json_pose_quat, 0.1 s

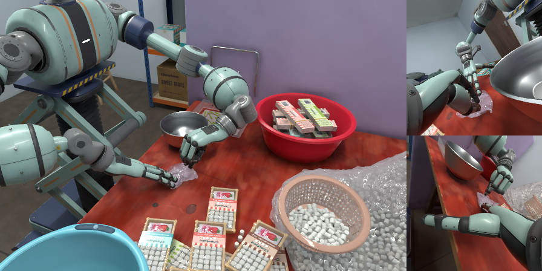R 408 -242 -18, 6 -4 -100, 76 65 2, 96, tips 109 6 79, 27 145 95, 4 157 96, -18 145 97. L 513 -127 30, -26 -34 -90, 54 72 -43, 0, tips 15 -36 125, 21 -47 121, 6 -44 74, -10 -41 66. Camera 816 -736 575, -32 77 -55, 92 39 0
{"right": {"position": [0.408, -0.242, -0.018], "rotation": [0.036, 0.421, 0.906, -0.008], "gripper": 0.096, "thumb": [0.109, 0.006, 0.079], "index": [0.027, 0.145, 0.095], "middle": [0.004, 0.157, 0.096], "ring": [-0.018, 0.145, 0.097]}, "left": {"position": [0.513, -0.127, 0.030], "rotation": [0.071, -0.309, -0.926, 0.207], "gripper": 0.000, "thumb": [0.015, -0.036, 0.125], "index": [0.021, -0.047, 0.121], "middle": [0.006, -0.044, 0.074], "ring": [-0.010, -0.041, 0.066]}}

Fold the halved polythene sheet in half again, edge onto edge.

{"right": {"position": [0.408, -0.244, -0.022], "rotation": [0.029, 0.422, 0.906, -0.021], "index": [0.027, 0.143, 0.097], "middle": [0.004, 0.153, 0.102], "ring": [-0.018, 0.144, 0.098]}, "left": {"position": [0.516, -0.124, 0.029], "thumb": [0.016, -0.039, 0.124], "index": [0.021, -0.046, 0.120]}}
